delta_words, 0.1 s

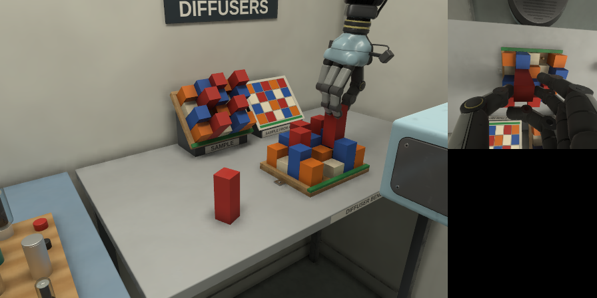R 292 241 825, -10 100 2, -83 -7 -55, 34, tips 0 -27 176, 30 37 178, 0 30 180, -30 -17 149. Base. Camera 1286, -1 40 92, 100 2 0

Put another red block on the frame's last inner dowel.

R down 8 tipaway 0 close 15t500509497i500499500m500485496r500500499 B500500500
